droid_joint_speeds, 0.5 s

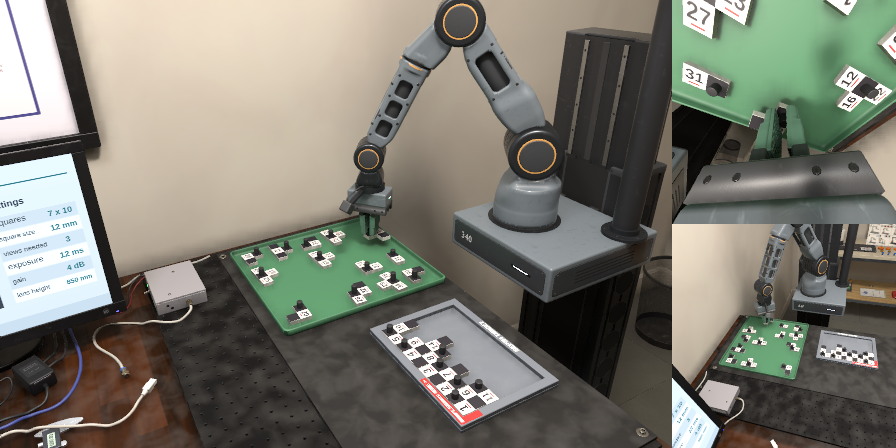R joints 37 26 128 0 25 -76, 343 -213 831, 1 -1 -100, 63 -77 1, 11. Torso joints 475. Base. Camera 936 817 1441, -39 -80 -45, -89 46 -4

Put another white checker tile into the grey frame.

[-0.29, -0.23, 0.08, 0.00, 0.16, 0.31, 1.00, 0.000, 0.000, 0.000, 0.000]
